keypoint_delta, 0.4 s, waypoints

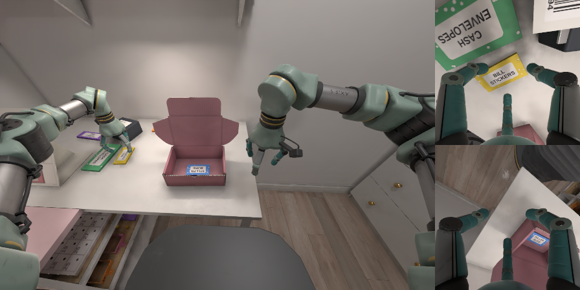R 138 358 318, 1 100 0, -100 1 -2, 72, tips 0 -45 147, 38 23 147, -38 22 147. L -452 473 516, 0 100 0, -3 0 100, 75, tips 0 46 146, 40 -23 146, -39 -23 146. Base. Camera 518, 0 67 75, 100 0 0

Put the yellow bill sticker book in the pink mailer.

R500500500505500500496500500t500500500i500500500m500500500 L501530500500501504501501495t500500500i500500500m500500500 B500500500
